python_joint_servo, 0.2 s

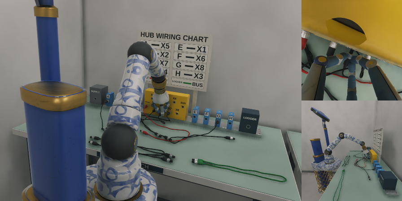R joints -24 39 -6 81 0 37 104, 663 199 56, 39 6 -92, 11 -99 -2, 7, tips 0 -20 146, 3 3 145, -8 5 141. Torso joints 472. Base. Camera -480 -447 545, 80 51 -31, 55 -83 6
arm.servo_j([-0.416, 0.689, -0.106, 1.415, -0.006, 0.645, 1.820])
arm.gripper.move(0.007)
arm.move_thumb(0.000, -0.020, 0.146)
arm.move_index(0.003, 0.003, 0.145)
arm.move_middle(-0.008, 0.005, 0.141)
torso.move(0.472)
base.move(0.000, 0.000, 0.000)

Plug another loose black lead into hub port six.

arm.servo_j([-0.419, 0.685, -0.108, 1.418, -0.007, 0.648, 1.823])
arm.gripper.move(0.000)
arm.move_thumb(-0.001, -0.003, 0.137)
arm.move_index(-0.006, -0.012, 0.136)
arm.move_middle(-0.001, 0.000, 0.137)
